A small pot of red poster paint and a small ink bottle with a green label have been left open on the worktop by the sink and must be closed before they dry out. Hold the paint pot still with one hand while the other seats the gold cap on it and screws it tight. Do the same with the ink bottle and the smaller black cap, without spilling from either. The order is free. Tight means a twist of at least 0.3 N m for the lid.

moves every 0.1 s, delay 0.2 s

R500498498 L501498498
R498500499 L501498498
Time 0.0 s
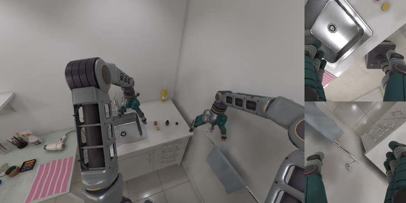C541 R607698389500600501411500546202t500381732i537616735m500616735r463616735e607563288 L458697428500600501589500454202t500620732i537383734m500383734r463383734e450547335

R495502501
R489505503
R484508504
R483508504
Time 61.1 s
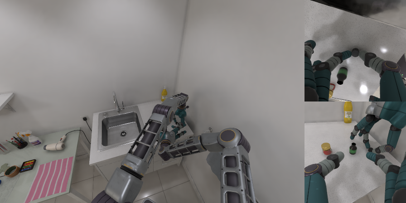C541 R537739433517535592598487486072t500449732i537661710m500549734r463664707e597631326 L567755462498600503554504416022t500527731i537369729m500476734r463370729e515627369

L498473497
L493469497e492487501
L486469497
L475475496
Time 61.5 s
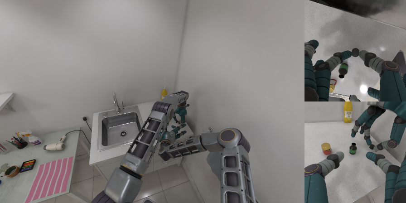C541 R537739433517535592598487486072t500449732i537661710m500549734r463664707e597631326 L567747462498600504554504416022t500527731i537375732m500476734r463376732e514620368

R501499500 L467483496
R501501505 L461490496
R502504511 L461495497
R504508520e498515502 L467498496
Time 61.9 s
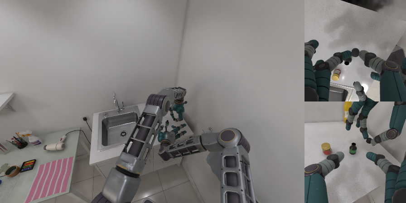C541 R537739433517535592598487486072t500449732i537661710m500549734r463664707e597631327 L557738461498600505554505416022t500527731i537375732m500476734r463376732e506606368

R506511526 L476499496
R506510522 L487499497
R504506514 L494500497
R502501505
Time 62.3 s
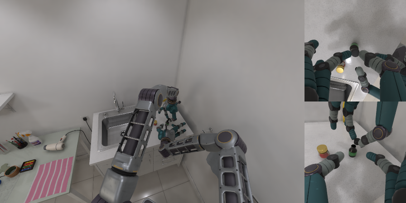C541 R539744442518534592598487486072t500449732i537661710m500549734r463664707e596636327 L543737460499600504554504416022t500527731i537375732m500476734r463376732e497598368

hold
hold
hold
R500498499
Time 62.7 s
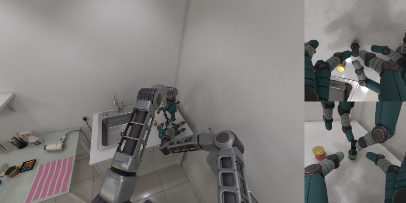C541 R540746446518534592598487486072t500449732i537661710m500549734r463664707e595638328 L541738460498600504554504416022t500527731i537375732m500476734r463376732e496598368

hold
hold
L501498498
hold
L501498499
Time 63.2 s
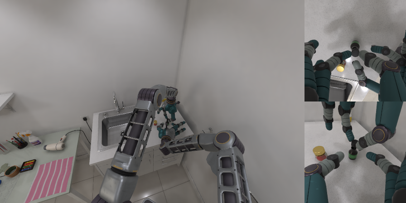C541 R540746446517535592598487486072t500449732i537661710m500549734r463664707e595638328 L541738460498600503554504416022t500527731i537375732m500476734r463376732e497598368

hold
hold
R501503503t500502500i500503497m500498500
R501509509t500506499i500501499m500492499r500497502
R500514513t500502500i500504497m500497500r500499500
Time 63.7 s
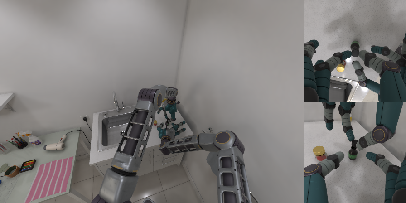C541 R540746446517535592598487486072t500449732i537661710m500549734r463664707e595638328 L541738460498600503554504416022t500527731i537375732m500476734r463376732e497599368

R500516515i500506494m500500501r500501499
R500513514i500505495
R501506514t500499500m500502500
R501501511
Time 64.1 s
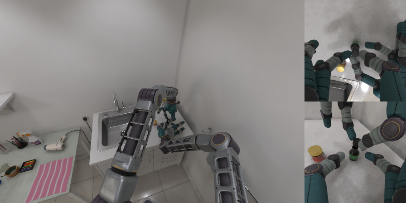C541 R540752452518535592598487486065t500452732i537662709m500545734r463663707e592644329 L541738460498600504554504416022t500527731i537375732m500476734r463376732e497598368

R502498508
R501498503
hold
hold
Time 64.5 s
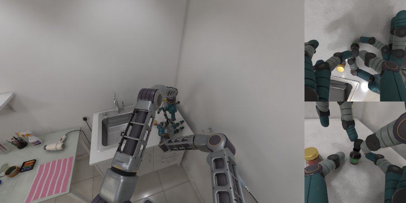C541 R540754458518534592598487486067t500451732i537664706m500546734r463665706e590647330 L541738460498600504554504416022t500527731i537375732m500476734r463376732e497598368

Rt500503500m500497500
Rt500509500m500492500
Rt500512500m500488500
Rt500512500m500488500
Rt500512500m500488500
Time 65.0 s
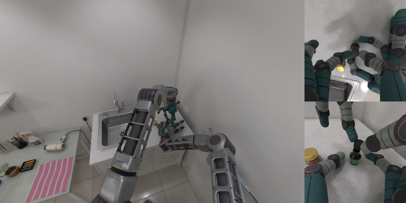C541 R540755458517535592598487486062t500453732i537664706m500544734r463665706e590647330 L541738460498600503554504416022t500527731i537375732m500476734r463376732e497598368

Rt500501500m500499500
Rt500507498i500496503m500490497r500496503
Rt500514495i500491507m500478492r500492507
Rt500525491i500490508m500464485r500490508
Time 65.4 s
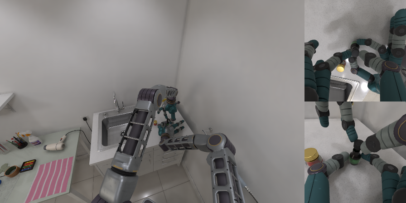C541 R540755458517535592598487486037t500466732i537664706m500531735r463665706e590647330 L541738460498600503554504416022t500527731i537375732m500476734r463376732e497598368

Rt500525491i500490508m500465486r500490508
Ri500490507r500490508
Ri500489507r500490507
Ri500489507r500489507
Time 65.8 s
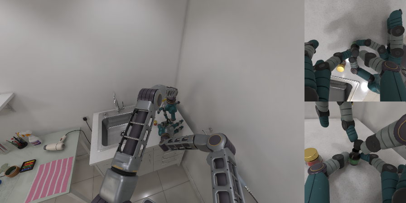C541 R540755458517535592598487486031t500468731i537654714m500527733r463655714e590647330 L541738460498600503554504416022t500527731i537375732m500476734r463376732e497598368

Ri500489507r500489507
Ri500490506r500489507
Ri500490506r500489506
Ri500490505r500491505
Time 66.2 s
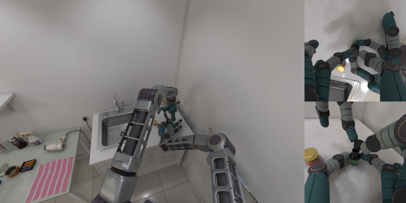C541 R540755458517535592598487486031t500468731i537641723m500527733r463642723e590647330 L541738460498600503554504416022t500527731i537375732m500476734r463376732e497598368

Ri500491505r500493503
Ri500492504r500494503 L499499498
L498500498
Rr500495502 L497501499
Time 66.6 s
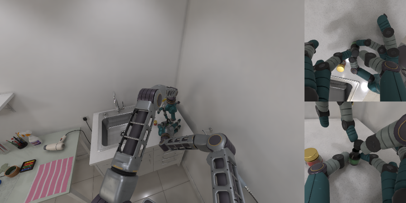C541 R540755458517535592598487486031t500468731i537629729m500527733r463631730e590647330 L541738460498600503554504416022t500527731i537375732m500476734r463376732e497598368

L498501499
L499500499
hold
hold
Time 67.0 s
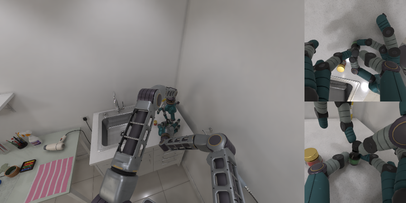C541 R540755458517535592598487486031t500468731i537625732m500527733r463625732e590647330 L540739460498600503554504416022t500527731i537375732m500476734r463376732e497599369

hold
hold
hold
L499498498
hold
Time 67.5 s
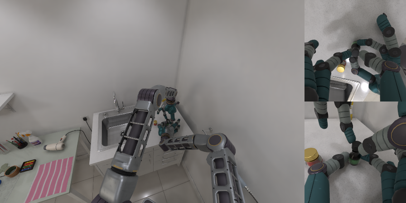C541 R540755458517535592598487486031t500468731i537625732m500527733r463624732e590647330 L540739460498600503554504416022t500527731i537375732m500476734r463376732e497599369

hold
hold
L501498498
L501499498
